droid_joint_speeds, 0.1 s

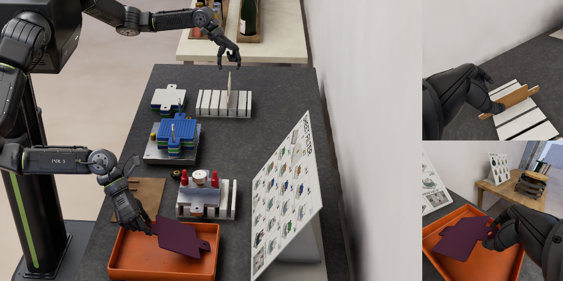R joints -21 49 11 106 11 -59 103, 437 -511 908, 48 12 -87, 24 -97 0, 19, tips 13 17 104, 12 60 105, 5 38 53, -9 36 47, -18 35 43. L joints 30 42 -21 85 56 -61 18, 597 296 966, 0 -34 -94, -100 -1 0, 34, tips 12 -7 105, 12 -71 105, 5 -37 62, -8 -34 55, -18 -33 50. Torso joints 821. Base. Camera 698 -1558 1882, -8 83 -56, 100 8 -1

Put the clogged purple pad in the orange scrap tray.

[0.00, -0.04, -0.24, -0.26, -0.19, 0.14, 0.06, 0.94, 0.000, 0.000, 0.000, 0.000, 0.000, 0.000, 0.000, 0.000, 0.000, 0.000, 0.000, 0.000, 0.000, 0.000, 0.000, 0.00, 0.00, 0.00, 0.00, 0.00, 0.00, 0.00, 0.58, 0.000, 0.000, 0.000, 0.000, 0.000, 0.000, 0.000, 0.000, 0.000, 0.000, 0.000, 0.000, 0.000, 0.000, 0.000, 0.002, 0.000, 0.000, 0.00]
